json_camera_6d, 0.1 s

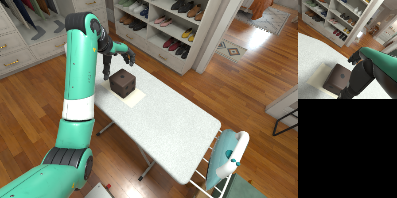R -141 -140 633, -10 60 80, 61 -59 52, 119, tips 21 -14 152, 30 129 154, 6 130 155. Camera 1477, 11 -60 -79
{"arm": {"position": [-0.141, -0.140, 0.633], "rotation": [-0.783, -0.543, 0.304, 0.613, -0.591, 0.524], "gripper": 0.119, "thumb": [0.021, -0.014, 0.152], "index": [0.030, 0.129, 0.154], "middle": [0.006, 0.130, 0.155]}}

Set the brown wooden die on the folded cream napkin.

{"arm": {"position": [-0.154, -0.146, 0.590], "rotation": [-0.783, -0.541, 0.307, 0.613, -0.588, 0.528], "gripper": 0.119, "thumb": [0.021, -0.014, 0.152], "index": [0.030, 0.130, 0.153], "middle": [0.006, 0.131, 0.155]}}
